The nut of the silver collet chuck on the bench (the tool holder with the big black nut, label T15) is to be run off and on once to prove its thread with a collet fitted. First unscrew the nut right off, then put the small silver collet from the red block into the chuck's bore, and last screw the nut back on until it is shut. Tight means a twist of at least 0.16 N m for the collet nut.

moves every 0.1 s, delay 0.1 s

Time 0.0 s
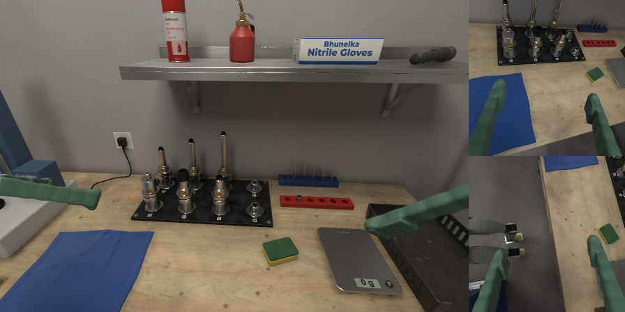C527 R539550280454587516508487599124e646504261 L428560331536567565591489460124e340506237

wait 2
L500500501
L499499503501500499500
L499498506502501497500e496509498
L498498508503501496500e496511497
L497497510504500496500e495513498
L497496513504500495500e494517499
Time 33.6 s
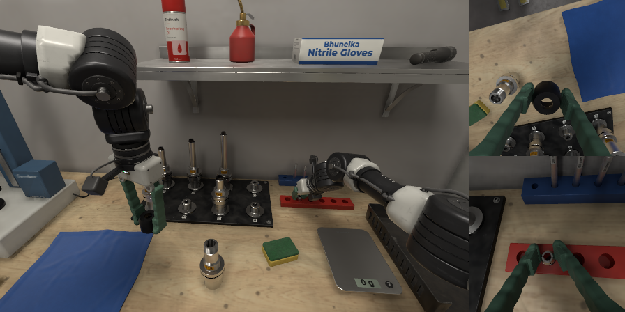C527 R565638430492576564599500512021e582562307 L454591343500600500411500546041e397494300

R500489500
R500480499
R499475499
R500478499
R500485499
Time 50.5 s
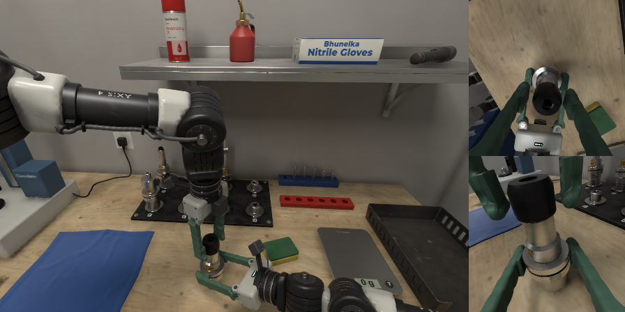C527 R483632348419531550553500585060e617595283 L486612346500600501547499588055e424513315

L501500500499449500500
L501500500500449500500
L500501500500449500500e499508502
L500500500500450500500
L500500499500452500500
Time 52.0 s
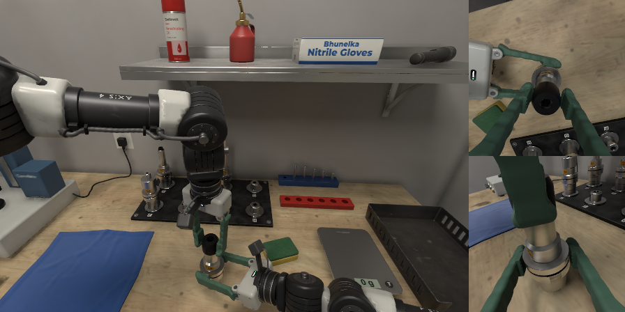C527 R483632348419531550553500585060e617595283 L486612346500600500411500546042e423515315

L500500501500500500490
L500500501500500500490
L500500501500500500490
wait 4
L500500501500516500500e502490497
L499500501500533500500
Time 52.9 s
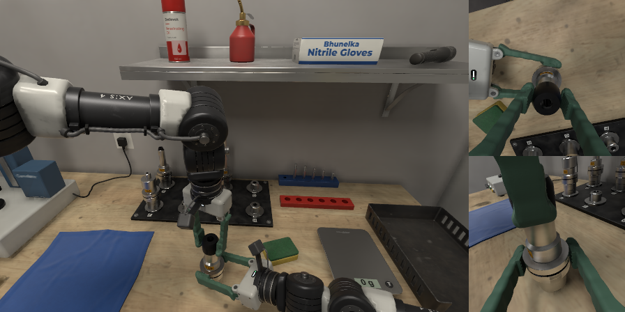C527 R483632348419531550553500585060e617595283 L486612346500600500411500546041e424516316

L499500500500544500500e503486495
L500500500500549500500
L500500500500551500500
L500499500500551500500e505487495
L500499500500551500500
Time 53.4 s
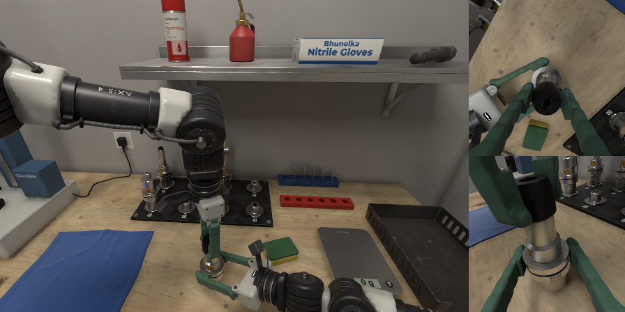C527 R483632348419531550553500585060e617595283 L486612346500600500469500595041e425509313

L500500500500551500500
L500500500500552500500e508487494
L500500500500553500500
L500500500500553501500
L500500500500553501500e510486493
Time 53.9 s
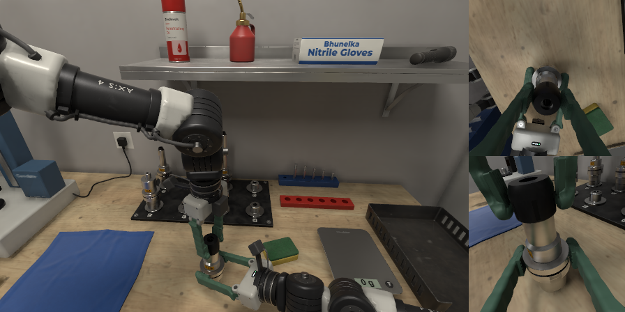C527 R483632348419531550553500585060e617595283 L486612346501600500560500580041e428502310

L500500500500554500500
L500500499500554500500
L500500499500554500500e511486491
L499500499500554500500
L499500499500553500500
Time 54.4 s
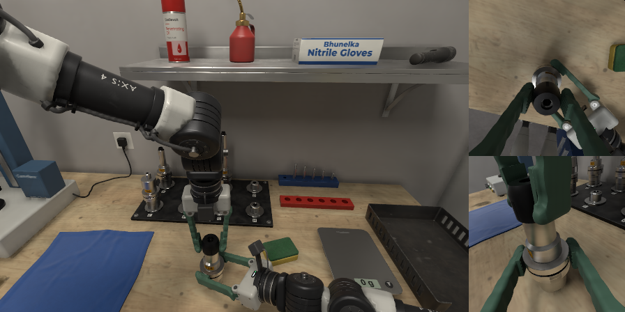C527 R483632348419531550553500585060e617595283 L486612346500600500600500494041e433496306

L499500500500553500500
L499500500500554500500
L499500500501554500500e514487490
L499500500500553500500
L499500500500552500500
